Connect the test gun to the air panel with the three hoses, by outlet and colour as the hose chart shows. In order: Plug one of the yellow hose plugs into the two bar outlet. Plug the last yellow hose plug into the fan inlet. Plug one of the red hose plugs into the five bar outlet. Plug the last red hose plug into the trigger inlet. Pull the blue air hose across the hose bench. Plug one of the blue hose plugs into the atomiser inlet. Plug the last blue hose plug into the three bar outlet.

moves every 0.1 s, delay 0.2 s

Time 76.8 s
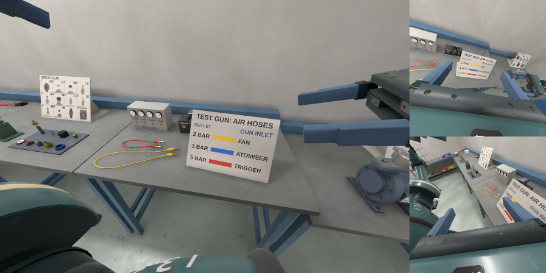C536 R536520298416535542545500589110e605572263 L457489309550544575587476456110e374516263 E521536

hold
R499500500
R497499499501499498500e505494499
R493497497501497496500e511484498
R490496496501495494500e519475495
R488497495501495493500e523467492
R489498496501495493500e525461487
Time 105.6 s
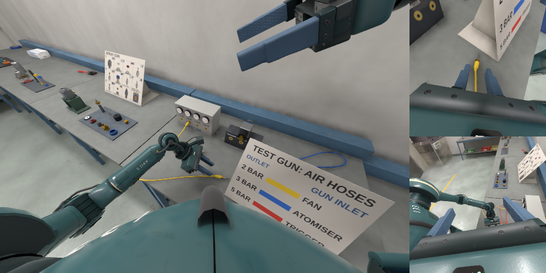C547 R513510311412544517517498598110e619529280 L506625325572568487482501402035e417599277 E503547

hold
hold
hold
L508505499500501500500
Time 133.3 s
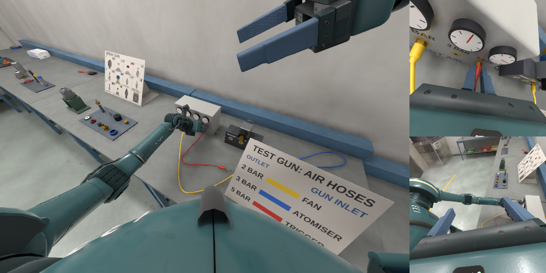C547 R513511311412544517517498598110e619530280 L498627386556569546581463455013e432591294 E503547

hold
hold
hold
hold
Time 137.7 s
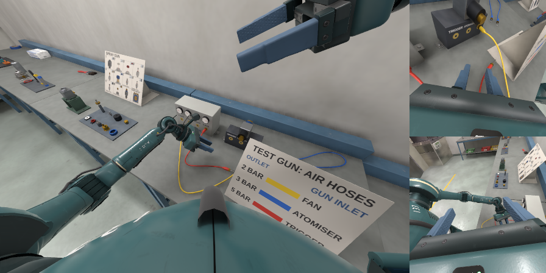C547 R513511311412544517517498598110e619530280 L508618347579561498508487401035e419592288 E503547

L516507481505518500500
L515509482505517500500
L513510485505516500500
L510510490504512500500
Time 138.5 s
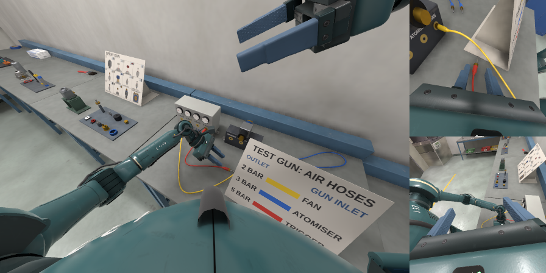C547 R513511311412544517517498598110e619530280 L518625334573563473466500406035e429592292 E503547

L500501500
hold
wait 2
L506506499499502500500
L512513498499504499500
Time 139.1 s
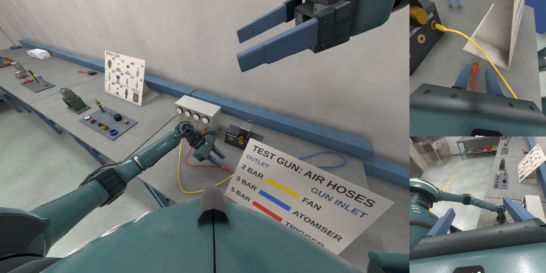C547 R513511311412544517517498598110e619530280 L518625334573563473465500406035e430592292 E503547

L512518499
L507519500500502499500
L504517500
L502514500
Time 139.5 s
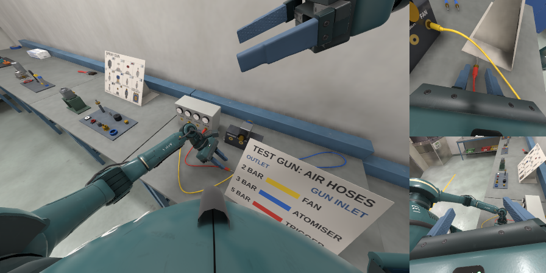C547 R513511311412544517517498598110e619530280 L522630334572562470461500408035e434592293 E503547

L501511499
L500509499
L500505500
hold
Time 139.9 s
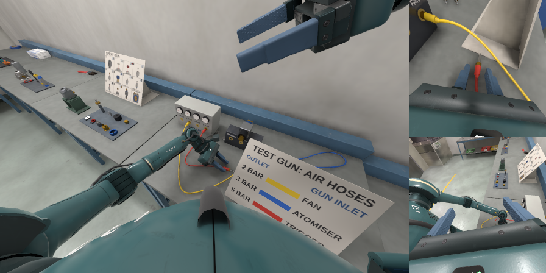C547 R513511311412544517517498598110e619530280 L523636334572561469460500408035e437593293 E503547

hold
L500500500500500500465
hold
hold
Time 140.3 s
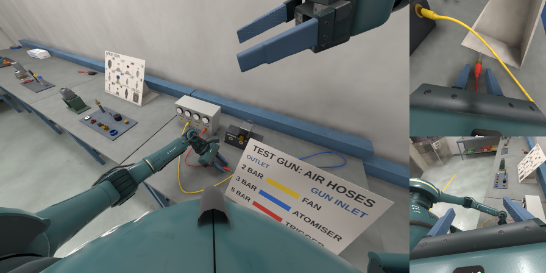C547 R513511311412544517517498598110e619530280 L523637334572562469460500408035e438593292 E503547

hold
hold
hold
hold
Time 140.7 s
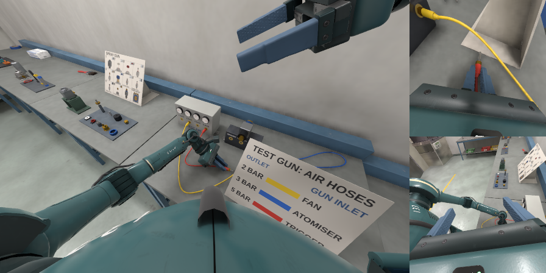C547 R513511311412544517517498598110e619530280 L523637334572562469460500408012e438593293 E503547

hold
L499488501500498500500
L499476502499496500500e491501499
L499475504496491501500
L498482505493486501500
L497487507493483501500
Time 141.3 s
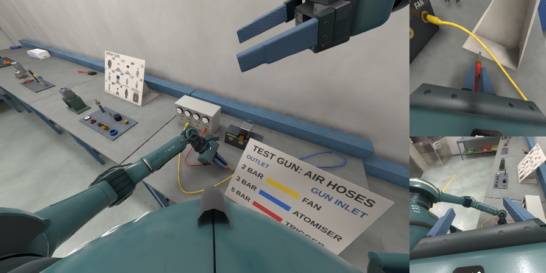C547 R513511311412544517517498598110e619530280 L523632334573562471463500407012e436593292 E503547

L497490508493482501500
L497493509493482500500
L498494509493483500500
L497496509493483500500
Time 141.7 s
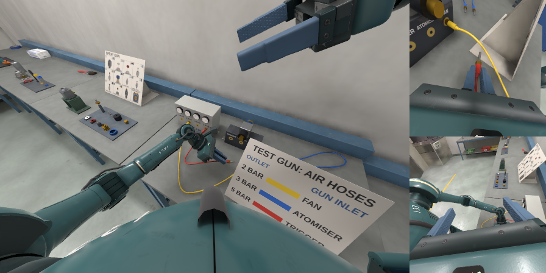C547 R513510311412544517517498598110e619529280 L522626337577561482485489402012e431594290 E503547

L498496509493482499500
L498497510493482499500
L498498510493483499500
L498498510493483498500
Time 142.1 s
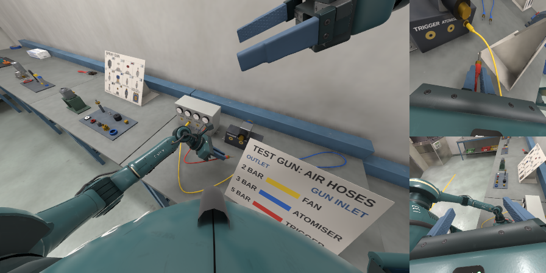C547 R513510311412544516517498598110e619529280 L521624341581559496511479403012e427596287 E503547

L499498510493482498500
L499499510493482498500e502508489
L500499510494482497500
L501500509494483497500
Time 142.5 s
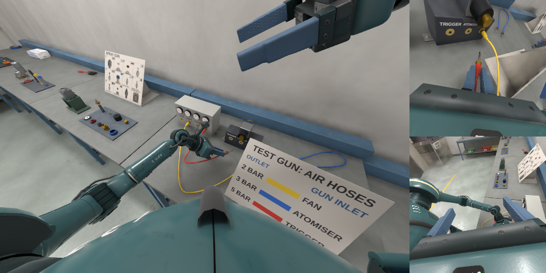C547 R513510311412544516517498598110e619530280 L520623345581558511534469411012e426598283 E503547

L501500510494483496500
L501501510494482496500
L502502509494483496500
L503502509495485497500
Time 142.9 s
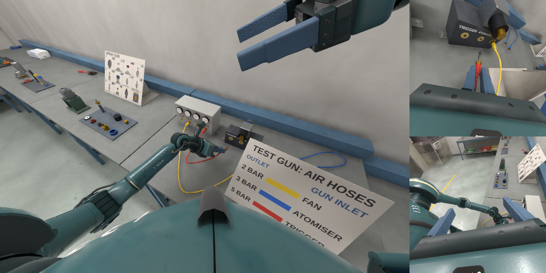C547 R513510311412544517517498598110e619529280 L520623349579556526554459426012e428601279 E503547

L502502508496487497500
L502502506497489497500
L503503505497491497500
L503503505498492498500
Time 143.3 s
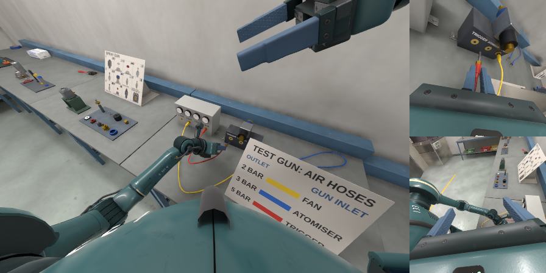C547 R513510311412544517517498598110e619529280 L521624353574554539566451443012e432604275 E503547

L503504504498492498500
L505506504498493498500
L505506504499495498500
L504504503499497499500
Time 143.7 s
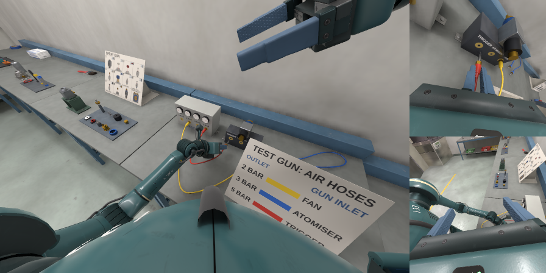C547 R513510311412544517517498598110e619529280 L522626355571553546571446454012e437606272 E503547

L501502501499498500500
hold
L500500500
hold
